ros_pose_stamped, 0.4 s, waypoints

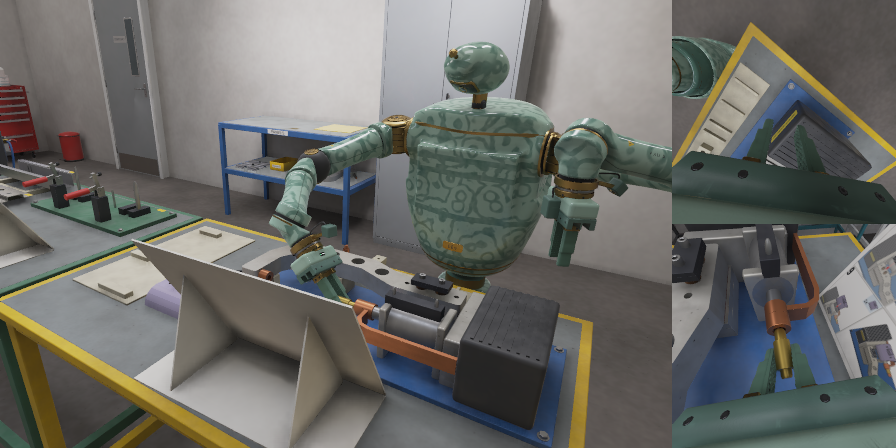R 635 -54 70, 6 71 -70, 98 9 17, 21. L 423 300 204, 0 0 -100, 87 50 0, 30. Base. Camera 1274 388 545, -76 -54 -36, -59 81 2
right_pose: {position: {x: 0.6346, y: -0.0535, z: 0.0703}, orientation: {x: -0.597, y: -0.702, z: -0.316, w: 0.227}}
right_gripper: {position: 0.0211}
left_pose: {position: {x: 0.4232, y: 0.3000, z: 0.2045}, orientation: {x: -0.500, y: -0.866, z: 0.000, w: 0.002}}
left_gripper: {position: 0.0304}
base: {forward: 0.0000, left: 0.0000, turn_left: 0.000}

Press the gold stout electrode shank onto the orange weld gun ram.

right_pose: {position: {x: 0.6327, y: -0.0376, z: 0.0704}, orientation: {x: -0.597, y: -0.702, z: -0.317, w: 0.227}}
right_gripper: {position: 0.0000}
left_pose: {position: {x: 0.4229, y: 0.2999, z: 0.2046}, orientation: {x: -0.500, y: -0.866, z: 0.000, w: 0.002}}
base: {forward: -0.0001, left: 0.0002, turn_left: 0.000}
